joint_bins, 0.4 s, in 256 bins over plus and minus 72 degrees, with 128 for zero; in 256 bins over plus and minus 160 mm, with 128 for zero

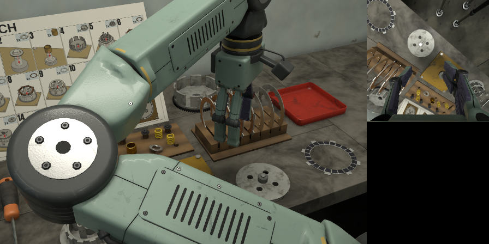R joints -52 107 66 117 63 102 80, 597 -72 149, -1 0 -100, -48 88 0, 72. Torso joints 564. Base. Camera 167 286 538, 71 -41 -57, -51 -86 -3

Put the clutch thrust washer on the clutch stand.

124 126 132 122 133 128 129 160 128 128 128 128
